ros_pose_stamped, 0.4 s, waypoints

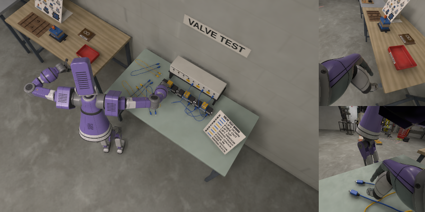R 225 -479 80, -43 -11 -90, -24 97 0, 10, tips 14 30 123, 15 67 125, 6 44 68, -10 40 62. L 420 300 244, 30 -54 -79, -38 -82 42, 13, tips 15 -27 124, 15 -67 125, 7 -43 74, -10 -40 66. Base. Camera -732 -590 2198, 41 2 -91, 11 -99 2
right_pose: {position: {x: 0.2245, y: -0.4788, z: 0.0803}, orientation: {x: 0.119, y: -0.967, z: 0.028, w: 0.226}}
right_gripper: {position: 0.0105}
right_thumb: {thumb_x: 0.0143, thumb_y: 0.0299, thumb_z: 0.1232}
right_index: {index_x: 0.0155, index_y: 0.0669, index_z: 0.1253}
right_middle: {middle_x: 0.0062, middle_y: 0.0438, middle_z: 0.0678}
right_ring: {ring_x: -0.0099, ring_y: 0.0403, ring_z: 0.0617}
left_pose: {position: {x: 0.4195, y: 0.2997, z: 0.2437}, orientation: {x: 0.933, y: -0.150, z: 0.201, w: 0.259}}
left_gripper: {position: 0.0135}
left_thumb: {thumb_x: 0.0152, thumb_y: -0.0267, thumb_z: 0.1241}
left_index: {index_x: 0.0148, index_y: -0.0670, index_z: 0.1253}
left_middle: {middle_x: 0.0065, middle_y: -0.0432, middle_z: 0.0740}
left_ring: {ring_x: -0.0098, ring_y: -0.0401, ring_z: 0.0661}
base: {forward: 0.0000, left: 0.0000, turn_left: 0.000}

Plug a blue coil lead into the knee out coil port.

right_pose: {position: {x: 0.2197, y: -0.4809, z: 0.0762}, orientation: {x: 0.119, y: -0.967, z: 0.028, w: 0.225}}
right_gripper: {position: 0.0138}
right_thumb: {thumb_x: 0.0153, thumb_y: 0.0262, thumb_z: 0.1245}
right_index: {index_x: 0.0154, index_y: 0.0667, index_z: 0.1252}
right_middle: {middle_x: 0.0062, middle_y: 0.0436, middle_z: 0.0739}
right_ring: {ring_x: -0.0099, ring_y: 0.0403, ring_z: 0.0657}
left_pose: {position: {x: 0.4197, y: 0.2997, z: 0.2435}, orientation: {x: 0.933, y: -0.150, z: 0.201, w: 0.259}}
left_thumb: {thumb_x: 0.0153, thumb_y: -0.0270, thumb_z: 0.1242}
left_index: {index_x: 0.0151, index_y: -0.0673, index_z: 0.1252}
left_middle: {middle_x: 0.0064, middle_y: -0.0438, middle_z: 0.0738}
left_ring: {ring_x: -0.0098, ring_y: -0.0401, ring_z: 0.0662}
base: {forward: -0.0001, left: 0.0002, turn_left: 0.000}
